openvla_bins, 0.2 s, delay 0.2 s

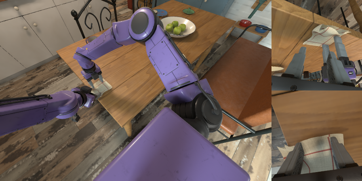R -249 -49 701, 0 55 84, 72 -58 38, 57. L -216 12 567, 9 -16 98, -90 -43 2, 45. Camera 1334, 0 -55 -84

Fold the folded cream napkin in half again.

128 128 128 128 128 128 154 130 126 130 123 122 115 124
